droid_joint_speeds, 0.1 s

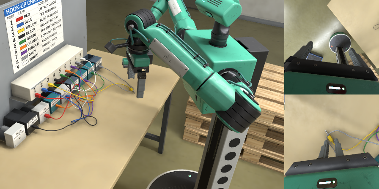R joints 14 108 -55 128 83 -46 -59, 301 -501 925, 0 5 -100, 100 -4 0, 18. L joints 131 52 -94 95 119 -115 48, 505 318 1404, 0 0 -100, 0 -100 0, 110. Torso joints 717. Base. Camera 753 1182 1968, -25 -79 -56, -96 25 8

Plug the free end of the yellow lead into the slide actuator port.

[-0.26, -0.26, -0.15, 0.04, -0.80, 0.08, -0.40, 0.84, 0.00, 0.00, 0.00, 0.00, 0.00, 0.00, 0.00, 0.00, 0.000, 0.000, 0.000, 0.00]
